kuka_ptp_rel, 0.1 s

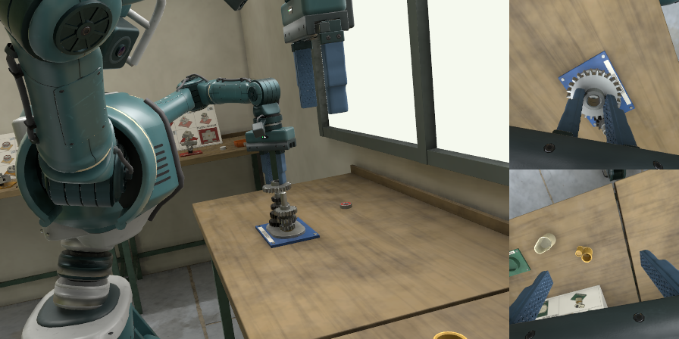R joints -13 125 42 103 -50 104 -145, 354 -325 376, 0 0 -100, 0 100 0, 110. L joints 111 57 -105 122 102 -87 114, 377 221 164, 0 0 -100, -78 62 0, 26. Torso joints 407. Base. Camera 195 -880 420, 12 97 -20, 98 -15 -14

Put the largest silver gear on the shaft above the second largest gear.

R: PTP_REL {A1 0.01, A2 -0.07, A3 -0.03, A4 0.07, A5 -0.04, A6 -0.03, A7 0.01}
L: PTP_REL {A1 -0.30, A2 0.99, A3 -0.14, A4 -1.34, A5 -0.07, A6 -0.07, A7 -1.31}
L: GRIP(0.4)
